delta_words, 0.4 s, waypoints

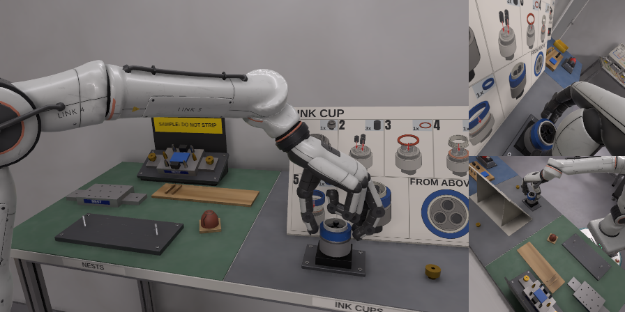R 175 390 675, -1 100 -2, 98 0 -20, 63, tips 21 24 176, 34 109 178, 9 109 178, -14 60 86, -31 56 78. Camera 1350, -2 33 94, 100 6 0

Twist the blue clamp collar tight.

R left 1 up 1 near 1 tipaway 1 ccw 29 close 1t500500500i500499500m500500500r500497506l501498504
